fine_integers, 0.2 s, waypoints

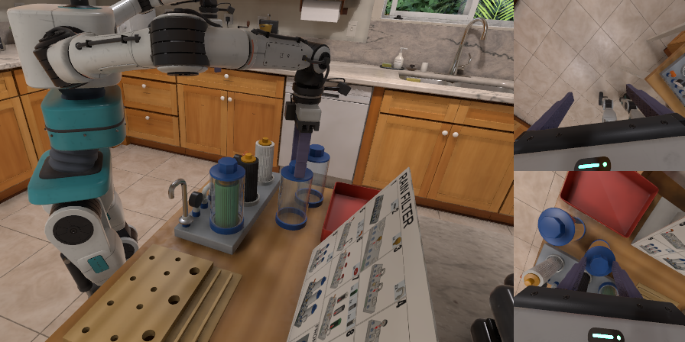R 532 -386 171, 0 1 -100, -33 -94 -1, 62. L 460 252 295, 0 0 -100, 21 -98 0, 128. Base. Camera 163 -1021 536, 33 82 -47, 93 -35 5
53168,-38614,17075,-30896,5277,38,6167,45985,25204,29498,31213,3291,57,12800,0,0,0

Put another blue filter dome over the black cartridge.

53183,-38648,17084,-30896,5272,33,2167,45985,25202,29501,31213,3290,57,12800,-30,0,-4
